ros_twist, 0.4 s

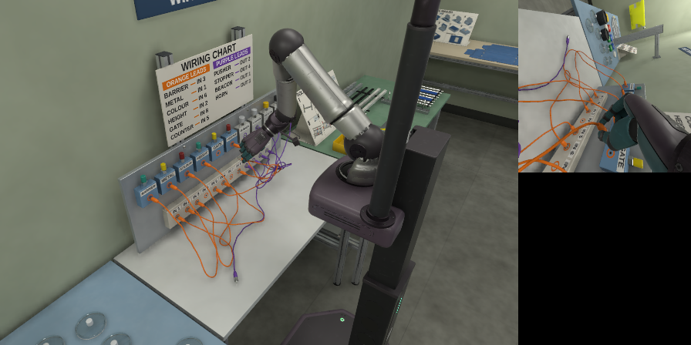R 517 -20 256, 59 5 -81, -8 100 0, 1, tips 10 35 124, 17 57 126, 6 45 63, -10 43 56, -22 42 51. Base. Camera -252 930 1055, 49 -66 -58, -81 -59 0

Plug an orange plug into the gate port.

twist: {linear: {x: 0.123, y: 0.002, z: -0.021}, angular: {x: 0.00, y: 0.00, z: 0.00}}
gripper: {position: 0.000}
thumb: {thumb_x: 0.000, thumb_y: -0.021, thumb_z: 0.014}
index: {index_x: -0.005, index_y: 0.021, index_z: 0.013}
middle: {middle_x: 0.000, middle_y: 0.000, middle_z: 0.000}
ring: {ring_x: 0.000, ring_y: 0.000, ring_z: 0.000}
little: {little_x: 0.000, little_y: 0.000, little_z: 0.000}
cmd_vel: {linear: {x: 0.000, y: 0.000}, angular: {z: 0.000}}
